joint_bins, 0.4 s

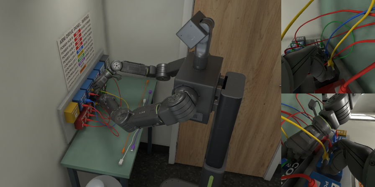R joints 47 20 -36 74 70 -55 -99, 672 -69 1052, 74 14 -66, -21 98 -2, 11, tips 17 22 90, 16 54 91, 5 38 53, -9 36 47, -18 35 43. L joints 54 1 -72 49 31 -21 -38, 672 -81 932, 75 10 -66, -12 99 0, 10, tips 14 -23 90, 14 -56 92, 5 -36 62, -8 -34 55, -18 -33 49. Torso joints 855. Base. Camera -73 1000 1975, 30 -74 -60, -93 -38 0

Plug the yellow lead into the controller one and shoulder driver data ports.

113 153 138 171 121 122 162 30 127 129 128 127 128 128 128 127 134 128 127 133 128 127 132 108 144 145 205 73 66 176 27 128 127 128 128 130 128 128 128 128 128 128 128 128 128 128 128 128 128 128
